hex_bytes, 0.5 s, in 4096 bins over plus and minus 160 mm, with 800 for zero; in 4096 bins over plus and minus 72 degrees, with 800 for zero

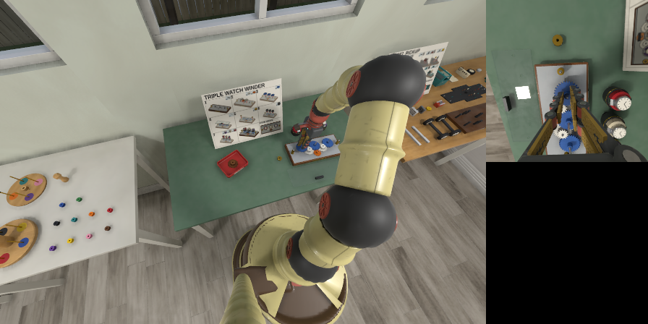R 321 811 537, 0 100 0, -24 0 97, 13. Base. Camera 887, 0 88 47, 100 0 0

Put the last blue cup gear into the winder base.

80980686B800800800EEF800800800
